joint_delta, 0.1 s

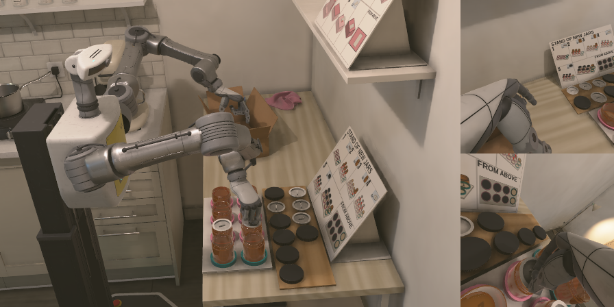R joints 106 29 -113 98 -94 85 -35, 542 -90 79, -6 -4 -100, 50 -87 1, 0, tips 18 43 122, 20 57 123, 7 49 67, -11 46 60. L joints 93 110 -100 121 -88 36 -134, 500 361 228, 4 -34 -94, -99 -13 0, 55, tips 11 -2 134, 16 -100 136, 7 -47 80, -11 -44 71. Torso joints 718. Base. Camera 539 -1391 1101, -3 86 -50, 100 1 -5

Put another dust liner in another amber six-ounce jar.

R499504496531460480561501t502524486i504481487m500499501r500499501 L500500500500500500500501t500501500i500500500m500500500r500500500 B500500500
